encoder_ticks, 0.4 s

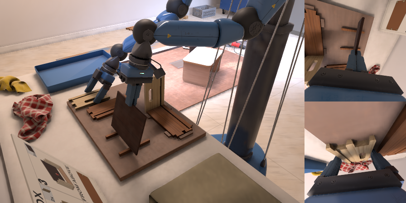R joints 12 17 49 18 -26 -26, 640 -303 36, 67 0 -75, 0 100 0, 89. L joints -23 27 69 -7 -81 -68, 621 17 175, 29 1 -96, 96 -1 29, 5. Torso joints 815. Base. Camera 932 595 617, -47 -68 -56, -82 57 -1
2185,2246,2605,2258,1748,1754,89,1789,2355,2834,1970,1129,1278,5,815,0,0,2048

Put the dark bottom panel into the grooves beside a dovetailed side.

2185,2248,2601,2261,1750,1752,79,1798,2400,2774,1991,1096,1266,0,815,0,0,2048
